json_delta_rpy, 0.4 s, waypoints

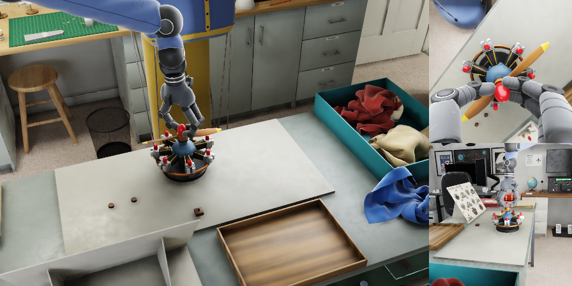R 692 -218 155, 6 5 -100, 79 61 8, 15, tips 0 -20 159, 15 11 158, -15 23 162. Base. Camera 1807 -509 1014, -74 26 -62, 35 94 -1

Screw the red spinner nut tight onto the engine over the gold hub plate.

{"arm": {"position": {"x": 0.3, "y": -3.5, "z": 0.9}, "rotation": {"roll": 0.0, "pitch": 0.1, "yaw": -0.3}, "grip": 0.11, "thumb": {"thumb_x": 0.0, "thumb_y": -1.4, "thumb_z": 0.0}, "index": {"index_x": 0.0, "index_y": 1.9, "index_z": -0.3}, "middle": {"middle_x": 0.0, "middle_y": 1.2, "middle_z": 0.1}}, "base": {"forward": -0.4, "left": 0.4, "turn_left": 0.0}}
